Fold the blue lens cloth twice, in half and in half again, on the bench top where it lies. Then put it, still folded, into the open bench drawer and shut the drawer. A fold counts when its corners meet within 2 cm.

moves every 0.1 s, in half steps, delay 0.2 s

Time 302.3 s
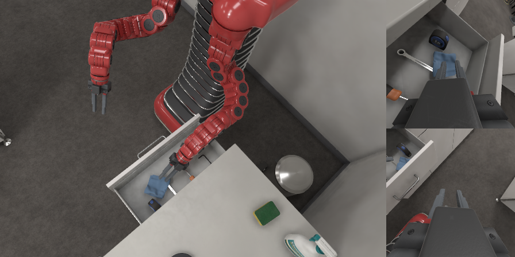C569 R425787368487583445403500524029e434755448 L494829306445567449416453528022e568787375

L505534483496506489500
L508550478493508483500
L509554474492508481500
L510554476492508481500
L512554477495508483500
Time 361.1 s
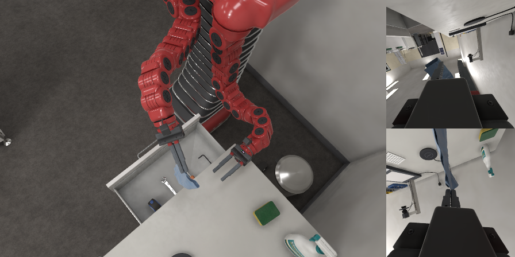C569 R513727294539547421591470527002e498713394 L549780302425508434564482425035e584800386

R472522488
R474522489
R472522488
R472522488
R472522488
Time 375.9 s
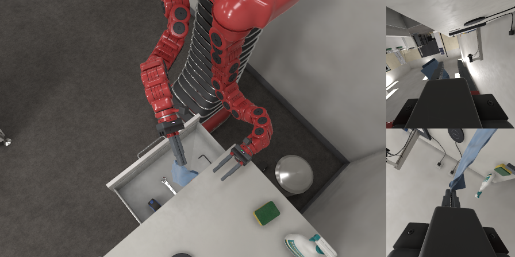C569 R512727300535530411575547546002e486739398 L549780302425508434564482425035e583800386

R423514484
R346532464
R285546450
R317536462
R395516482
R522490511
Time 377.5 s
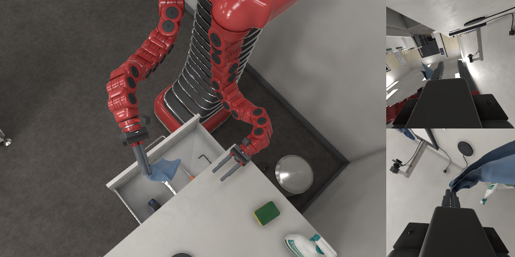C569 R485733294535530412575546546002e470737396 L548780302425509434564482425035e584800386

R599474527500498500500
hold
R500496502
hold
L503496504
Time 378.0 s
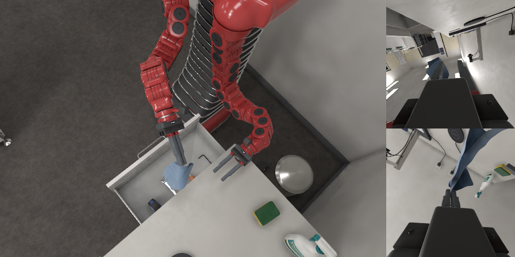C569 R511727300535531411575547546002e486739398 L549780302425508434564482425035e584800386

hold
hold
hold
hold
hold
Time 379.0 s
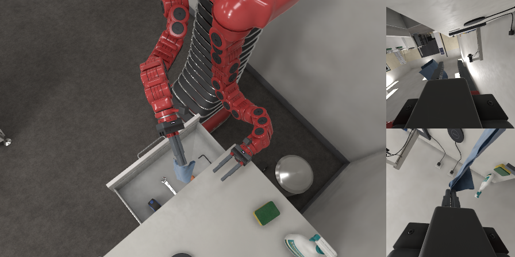C569 R512727300535531412575547546002e486739398 L549780302425508434564482425035e583800386

hold
hold
hold
hold
hold
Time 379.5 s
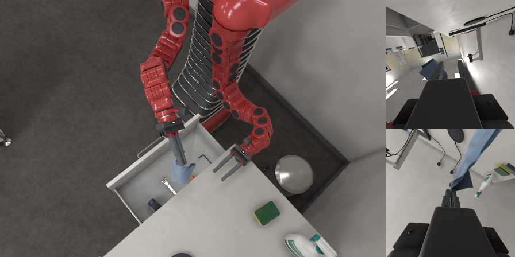C569 R512727300535531412575547546002e486739398 L549780302425508434564482425035e583800386

hold
hold
hold
hold
hold
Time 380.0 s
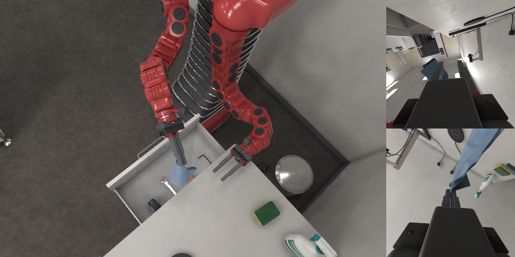C569 R512727300535531412575547546002e486739398 L549780302425508434564482425035e583800386

hold
hold
hold
hold
hold
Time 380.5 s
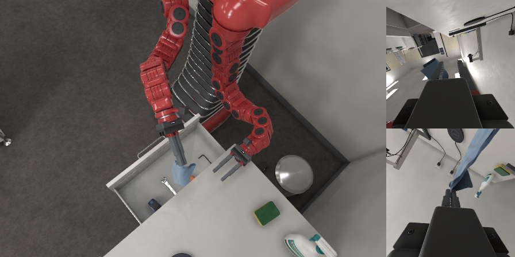C569 R512727300535531412575547546002e486739398 L549780302425508434564482425035e583800386

hold
hold
hold
hold
hold
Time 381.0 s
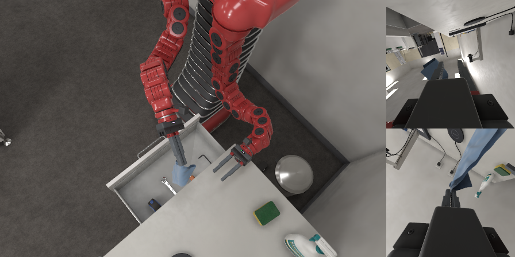C569 R512727300535531412575547546002e486739398 L549780302425508434564482425035e583800386

hold
hold
hold
hold
hold
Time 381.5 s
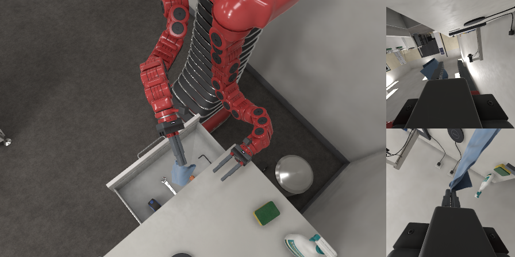C569 R512727300535531412575547546002e486739398 L549780302425508434564482425035e583800386

hold
hold
hold
hold
hold
hold
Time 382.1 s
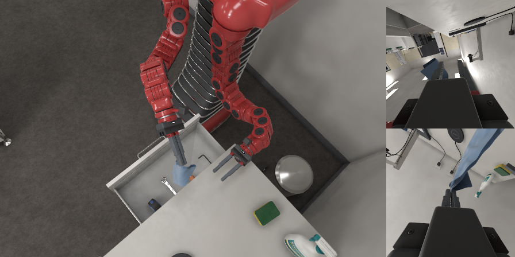C569 R512727300535531412575547546002e486739398 L549780302425508434564482425035e583800386

hold
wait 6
R501492504e505490503 L501492504
R501480504e505478503 L501480504e502482498
R501460504e505460503 L501462504e502464498
R501444504e504448499 L501444504e503450495
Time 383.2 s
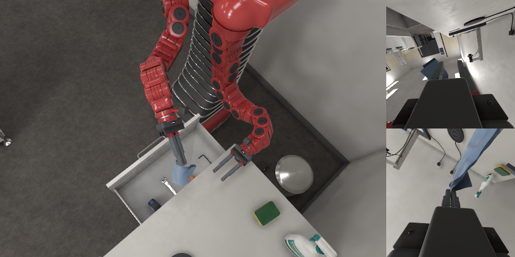C569 R512726300535531412575547546002e486738398 L549779302425508434564482425035e584799386

R499432504e504436497 L500430502e503442494
R499436504e504440497 L500434502e503444494
R498444502e502446498 L500444502e501448496
R498448502e502450498 L501448504e500450498
R498450502e500452500 L501450504e500450500
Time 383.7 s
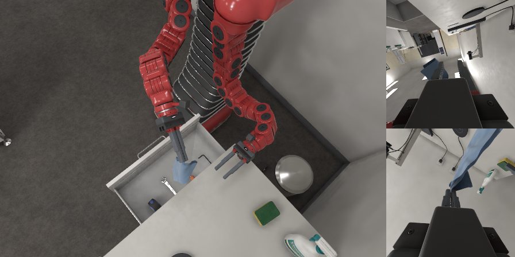C569 R512715300535531412575547546002e487728398 L549768302425508434564482425035e584790385

R501450504e500452500 L501448504e500450500
R501458504e500460502 L500458502e498454502
R501472504e500474502 L500472502e498466500
hold
hold
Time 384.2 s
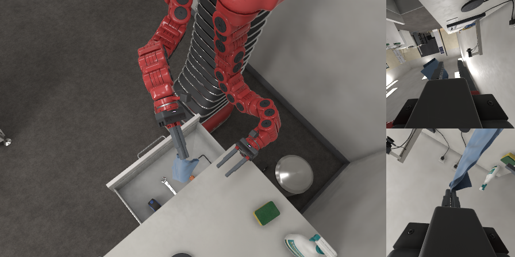C569 R512705300535531411575547546002e486717398 L549758302425508434564482425035e584779386

hold
hold
hold
hold
hold
hold
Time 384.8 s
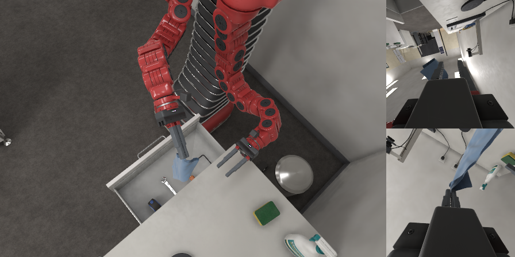C569 R512704300535531411575547546002e486716398 L549758302425508434564482425035e584777386

hold
hold
R474504500497510506500 L465500509500496502487
R449512495495520511500 L431506513500492502500
R426518492492530515500 L402510519501490504500
R422516492492532515500 L396512520501488504500
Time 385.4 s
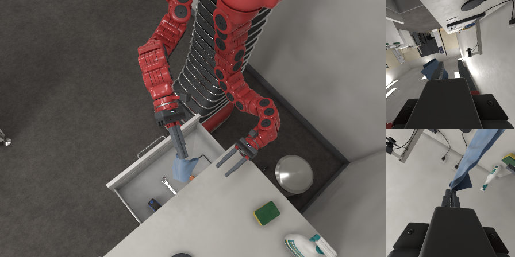C569 R510705299532531410575549544002e486716398 L547758302426508434565483426035e583777386

R422516490492532517500 L398510522499488506500
R428520492492532517500 L400512522499488506500
R430520491492532517500 L402512523499488506500
R432518493492532515500 L401512526499488504500e439514555
R439514494494530515500 L403510529499488504500e445512558
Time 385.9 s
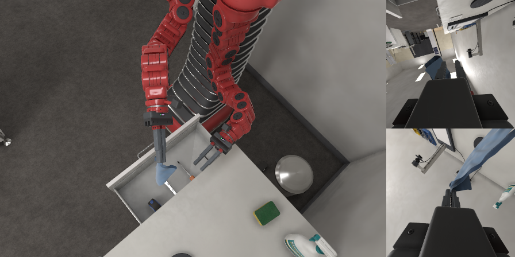C569 R493710297508529405577559524002e486720401 L525761306432507427571485432022e565782396

R441516496496530517500 L407510529499486506500e445510558
R449514497498530516500 L411508530499484506500
R451514497498528516500 L414508532497482506500
R453514496500528516500 L414506534497482506500
R455516498500528516500 L414510534497482506500
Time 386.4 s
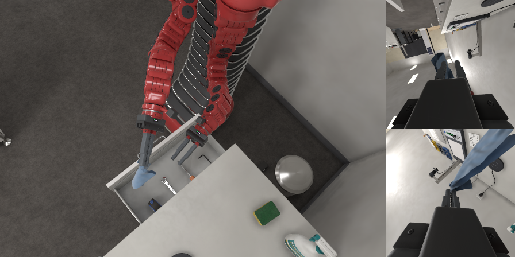C569 R480714295484525404572569506002e491723403 L505763312439505421578487439022e552784408

R459512497500528516500 L414510536499484506500
R462516499500528516500 L416510536497484505500
R462514499500528516500 L416510538499484504500
R466514501500526516500 L418510535499484504500
R478508501 L441506528
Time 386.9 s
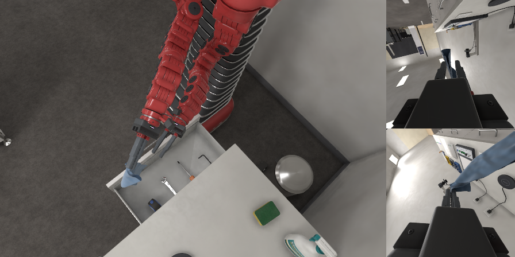C569 R470718294463523410564577493002e501723401 L487766318450501414586490450022e532782422

R490502503501510506500 L468504516498494502500
hold
hold
hold
R500498502
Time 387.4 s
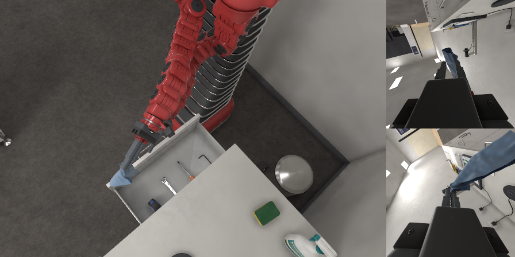C569 R467720293453521414558580488002e507722399 L477767322455500410589491456022e520777431

hold
hold
L499498506
R501496504
hold
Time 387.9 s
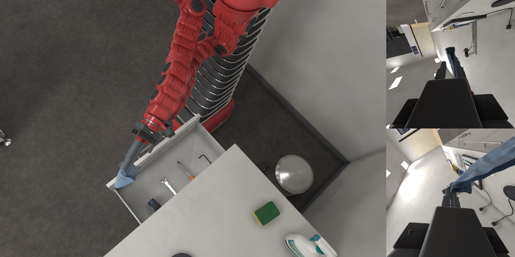C569 R467720293453521414558580488002e507722399 L477767322455500411589491456022e520777431

L500496502
hold
hold
hold
hold
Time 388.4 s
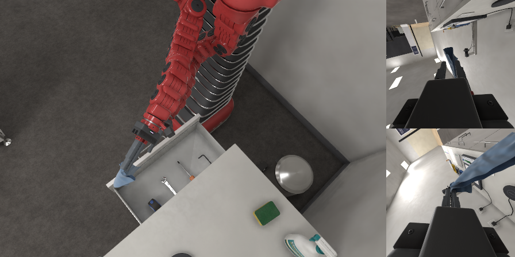C569 R467720293453521414558580488002e507722399 L477767322455500411589491455022e520777431

hold
hold
hold
hold
hold
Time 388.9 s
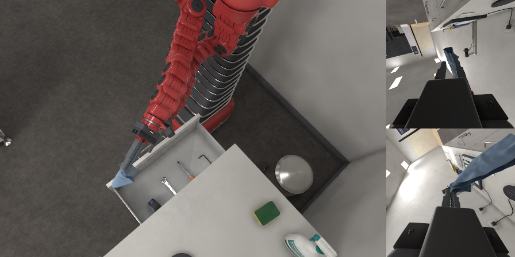C569 R467720293453521414558580488002e507722399 L477767322455500411589491455022e520777431

hold
hold
hold
hold
hold
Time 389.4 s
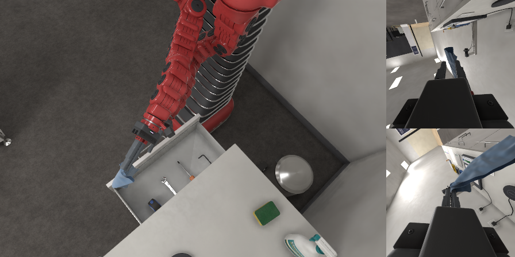C569 R467720293453521414558580488002e507722399 L477767322455500411589491455022e520777431

hold
hold
hold
hold
hold
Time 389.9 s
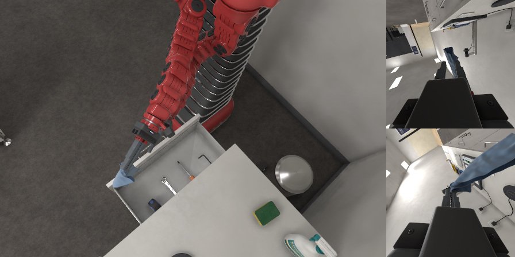C569 R467720293453521414558580488002e507722399 L477767322455500411589491455022e520777431

hold
hold
hold
hold
hold
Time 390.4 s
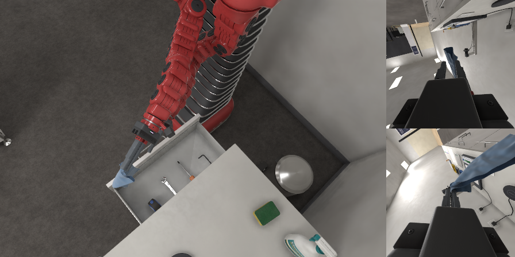C569 R467720293453521414558580488002e507722399 L477767322455500411589491455022e520777431

hold
hold
hold
hold
hold
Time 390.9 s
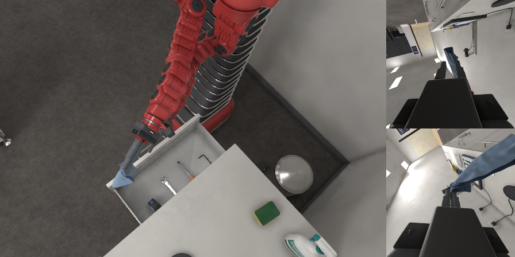C569 R467720293453521414558580488002e507722399 L477767322455500411589491455022e520777431

L502490484508508497496
L501484466515516494500e496492438
L503476449519522493500e496488408
L503476447521526493500e498486393
L501478447523528493500
L501482449521526491500
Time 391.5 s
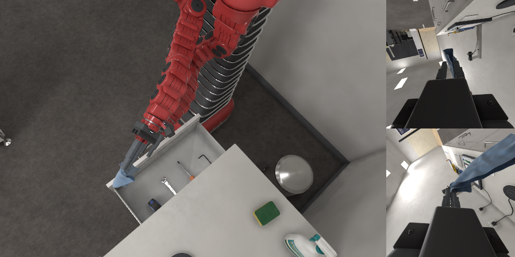C569 R467720293453521414558580488002e507722399 L477765316448508415585493447018e519776424

L498482456515520494500
L493490463510512497500
L486494472
L482498474
L481504478502502498500
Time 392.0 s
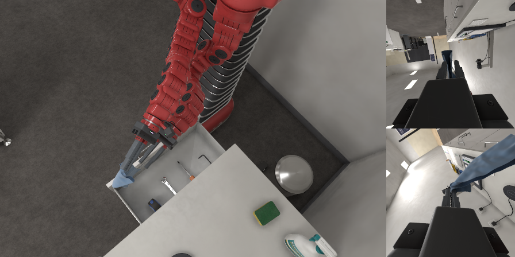C569 R467720293453521414558580488002e507722399 L476762306437520425576497435018e518771403

L481504478
L483502478
L483502480
L488500487
hold
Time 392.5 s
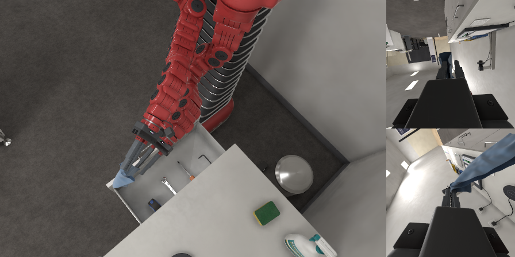C569 R467720293453521414558580488002e507722399 L472764300436521426575497434018e516770397

hold
hold
L499498504
hold
hold
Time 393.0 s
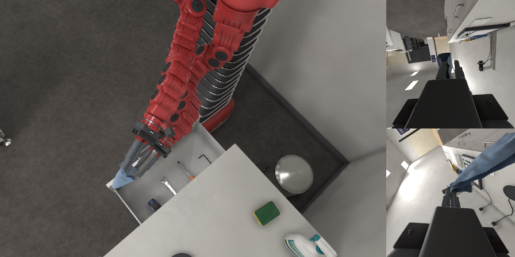C569 R467720293453521414558580488002e507722399 L471764299436521426575497434018e515770396

hold
hold
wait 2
L500496502500500500482
hold
hold
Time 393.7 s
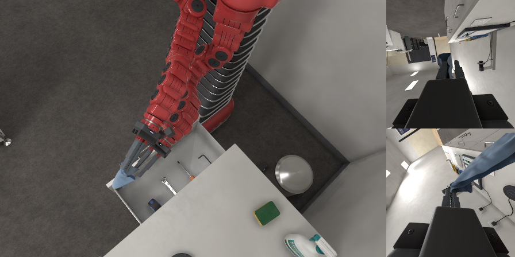C569 R467720293453521414558580488002e507722399 L471764299436521426575497434018e515770396

hold
hold
hold
hold
hold
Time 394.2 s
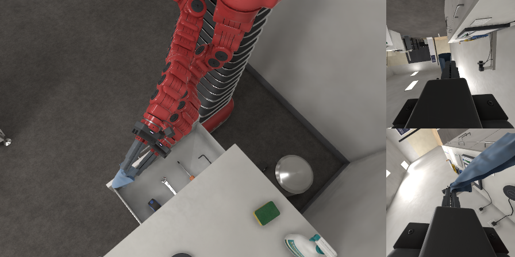C569 R467720293453521414558580488002e507722399 L471764299436521426575497434002e515770396

hold
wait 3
R507502509497494494500 L522494497492504489500
R516506514494488489500e462532517 L543490490487508476500e544512464
R523512519494482483500e438548520 L563486485481512466500
R527516519494482483500e436550519 L564484483481512462500
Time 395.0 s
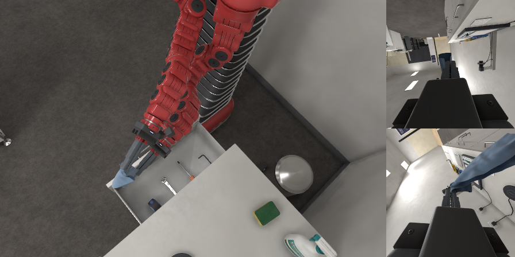C569 R467720293454521414559580488002e507722399 L471764299436521426575495434002e515770395

R529520518493480481500e438542520 L564486483481512462500
R528516516493480481500 L566484481481512462500
R526516517493480481500 L568482483481512462500
R528516516496480482500 L570478482479512463500
R532516514494480483500 L570478482481512462500
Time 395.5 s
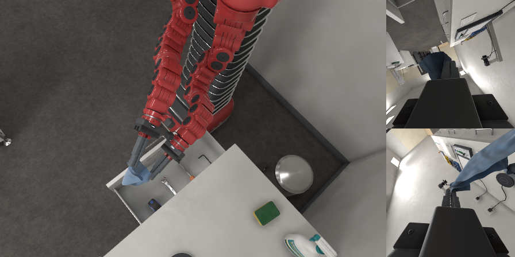C569 R473723297468521408570571492002e495731404 L485762295437527428565467431002e528771385

R534512512495480480500 L570478482481512462500
R534516510497482480500 L571478484485516462500
R533514508499482478500 L569476487487518461500
R537512505501484478500 L569476487489520461500
R537512503503484477500 L569474489489520463500e573460444
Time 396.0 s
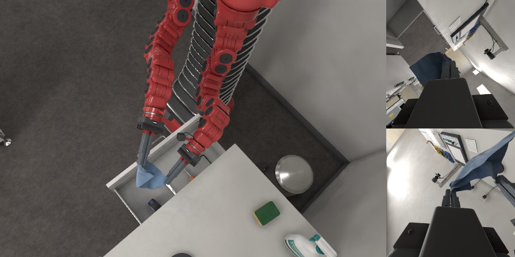C569 R479727299483521404579561500002e486736408 L499758290439534429546441433002e541768375

R538512501503484477500 L569474489491520463500e581456445
R540512499503484477500 L571470488491520463500e595450445
R544512496503484477500 L571472490493520461500e604442448
R542512496505486477500 L575470488491520461500e609438455
R544512496505486477500 L575470490491520461500e608430461
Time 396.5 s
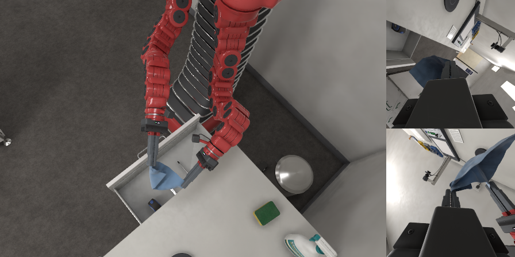C569 R488730299499524403587547510002e483738408 L514753287440545434517427434002e557760363

R542512498505486477500 L577468490491520463500e601428470
R544512498503484477500 L575468490491518463500e592422477
R540512499503486479500 L571468490491518465500e578424481
R528508498502490486500e503504495 L550478493495512475500e549444491
R516502502501494492500e502500498 L524484499
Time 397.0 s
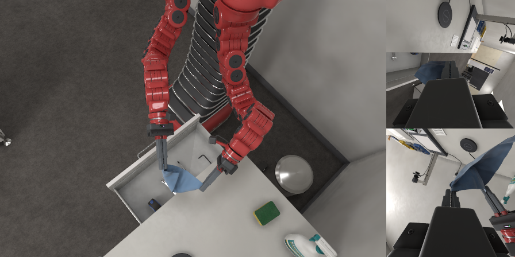C569 R497733297513526404592532521002e484740406 L530747283445557439486422439002e579745355

R505498503
L500496502
hold
hold
hold
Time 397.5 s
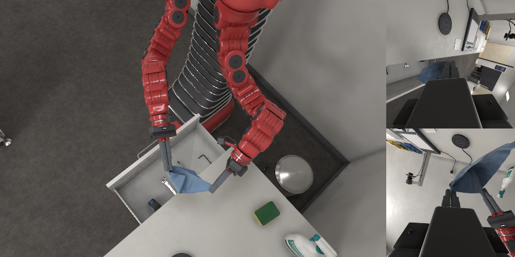C569 R500735296519526405593525526002e484740406 L536745282448562441474423442002e586738354

L501498504
hold
hold
hold
hold
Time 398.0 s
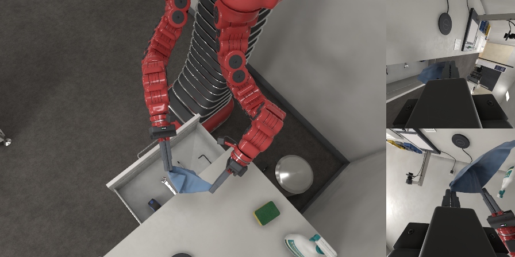C569 R501735296519526405593525526002e484740406 L536745282448562440474423442002e586738354

hold
hold
hold
hold
hold
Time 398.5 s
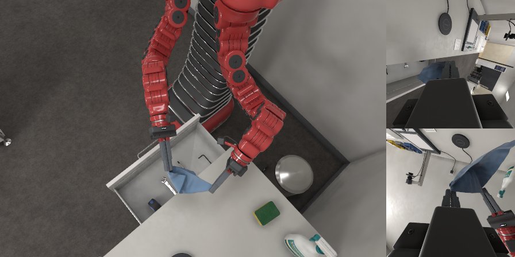C569 R501735296519526405593525526002e484740406 L536745282448562440474423442002e586738354

hold
hold
hold
hold
R501496504500500500520
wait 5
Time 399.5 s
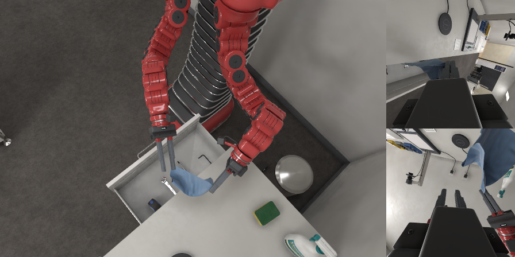C569 R501735296519526405593525526022e484740406 L536745282448562440474423442002e586738354

hold
hold
hold
hold
hold
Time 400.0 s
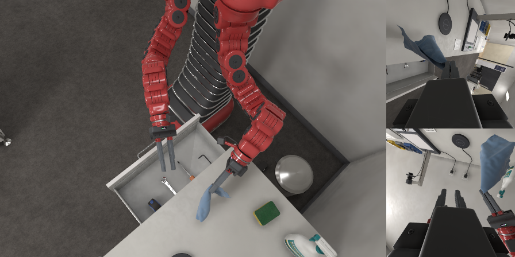C569 R501735296519526405593525526022e484740406 L536745282448562440474423442002e586738354

R497500510 L493478505498500498500
R494502517 L485460508e503466494
R493504521 L479446511e505450495
R493504521 L480446513
R495506521 L481452511
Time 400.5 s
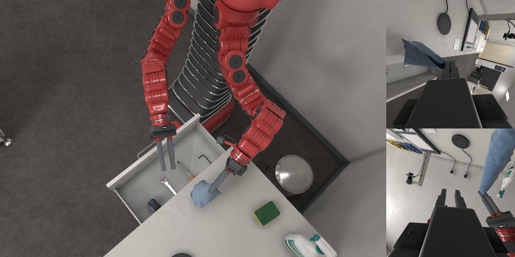C569 R500735297519526405593526526022e483741406 L536742282449561440474422443002e586736353

R495506521 L483460508
R493508523500498498500 L481462509500502500500
R494510529497496496500 L481460509500502498500
R493516539497494494500 L477452511497504496500
R494522547497492494500 L473446512495506495500
